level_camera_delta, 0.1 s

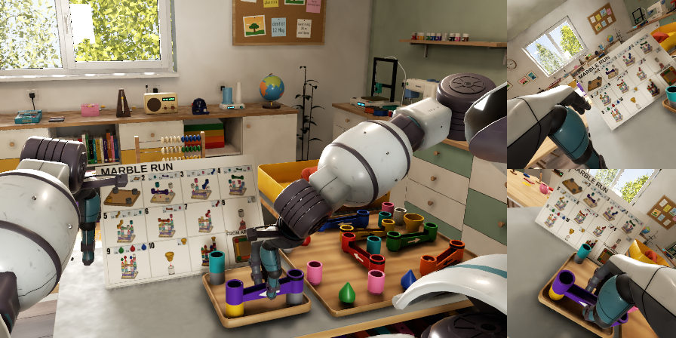R 33 533 884, 0 100 1, -33 -1 95, 24, tips 21 36 153, 34 81 155, 9 81 154. L -328 399 853, -5 98 20, 24 21 -95, 119, tips 22 14 152, 30 -130 154, 6 -130 154. Camera 604, 0 29 96, 100 -1 0

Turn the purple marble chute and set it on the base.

R500486500500500500507t500497500i500503500m500503500 L500500500
